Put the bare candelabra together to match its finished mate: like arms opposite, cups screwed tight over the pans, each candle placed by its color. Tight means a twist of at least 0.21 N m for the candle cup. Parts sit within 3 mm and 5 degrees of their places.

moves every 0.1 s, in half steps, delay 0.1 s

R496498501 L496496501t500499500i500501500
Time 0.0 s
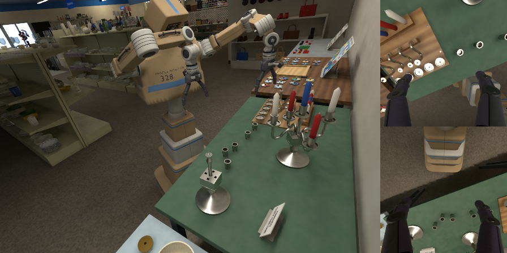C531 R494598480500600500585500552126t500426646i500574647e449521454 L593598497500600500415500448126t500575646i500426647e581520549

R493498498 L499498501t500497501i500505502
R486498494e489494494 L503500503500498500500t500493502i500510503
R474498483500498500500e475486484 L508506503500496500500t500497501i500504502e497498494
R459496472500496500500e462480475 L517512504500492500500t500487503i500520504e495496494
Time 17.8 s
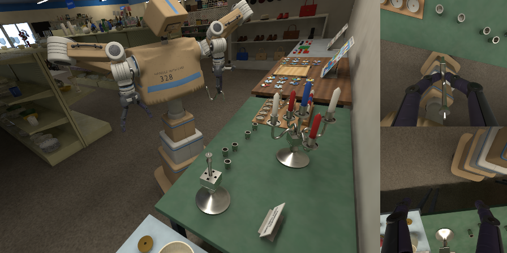C531 R424600435500600500571500571126t500426646i500574647e373516439 L529597495499600500468500405004t500510646i500489646e565509533

B525481486
B530476483
B535473480
B539470479
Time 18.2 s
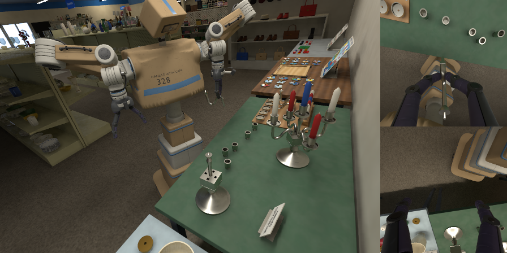C531 R418600422500600500573500568126t500426646i500574647e368516430 L525598478499600500464500407004t500510646i500489646e563509516

B542467477
B544465475
B547462473
B549461473
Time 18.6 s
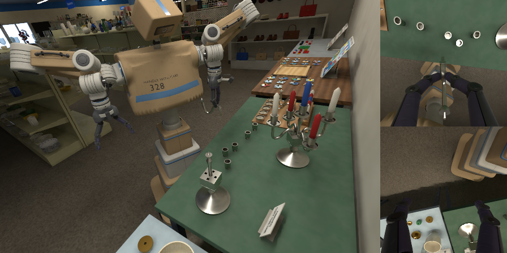C531 R407600403500600500578500563126t500426646i500574647e358516415 L518597452500600500457500410004t500510646i500489646e559509488

B548462474
B547463474
B544466475
B541467477
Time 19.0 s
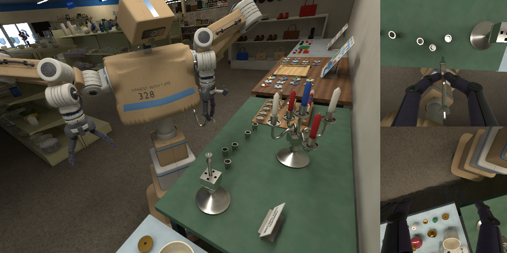C531 R394600382501600500582499557126t500426646i500574647e345516398 L507597422500600501450500413004t500510646i500489646e551509455

B538470479
B533474481
B529477483
B524481487
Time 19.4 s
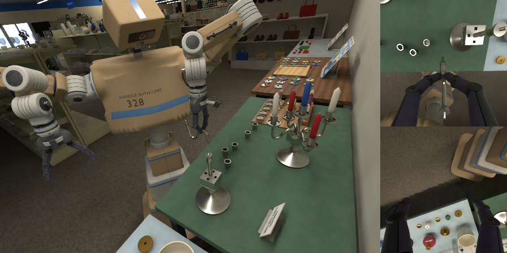C531 R382600367501600500586499551126t500426646i500574647e334516385 L498597400500600501445500416004t500510646i500489646e543508430

B518486491
B511492494
B505497497
hold
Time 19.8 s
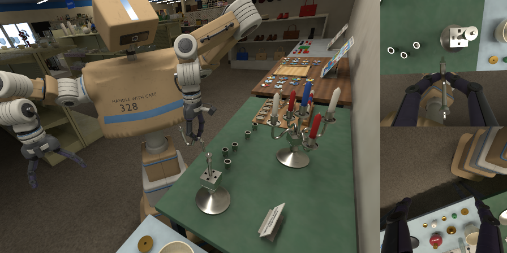C531 R377600361501600500587499549126t500426646i500574647e328516379 L493597391500600501443500418004t500510646i500489646e539508417

hold
hold
hold
L500500497
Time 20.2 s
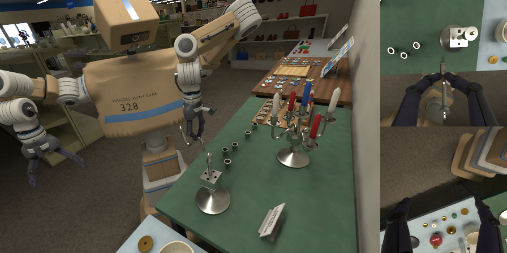C531 R377600361500600500587500549126t500426646i500574647e328516378 L493597391500600500443500418004t500510646i500489646e539508417

L503502495501500501500
L502506487501500504500
L504510480503500506500
L503514476504500507500
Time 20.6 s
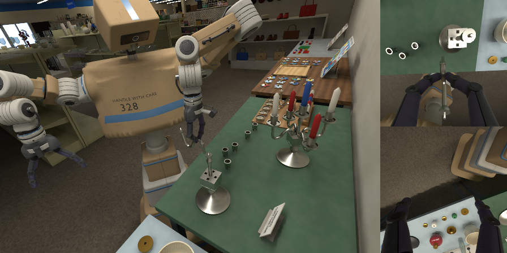C531 R377600361500600500587500549126t500426646i500574647e328516378 L494599388498600501443500418004t500510646i500489646e539510416

L503514476505500506500
L503512476504500504500
L503512476503500506500
L503512476503500506500
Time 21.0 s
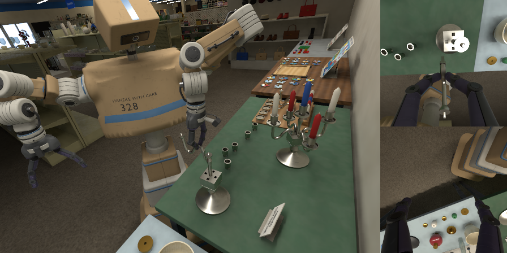C531 R377600361500600500587500549126t500426646i500574647e328516378 L494602382493600506443501418004t500510646i500489646e539514412

L503512476503498506500
L503512476503498506500
L503512476503500506500
L503510479503500506500
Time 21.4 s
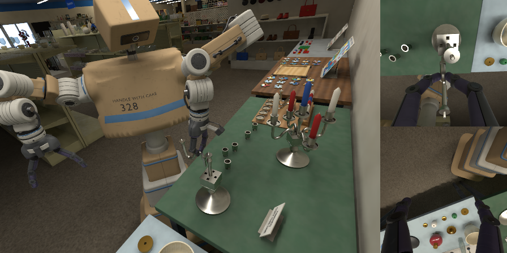C531 R377600361500600500587500549126t500426646i500574647e328516378 L494605377490599508444501417004t500510646i500489646e538517410

L504508483503500506500
L503506489
L500502494501500501500
L499500499
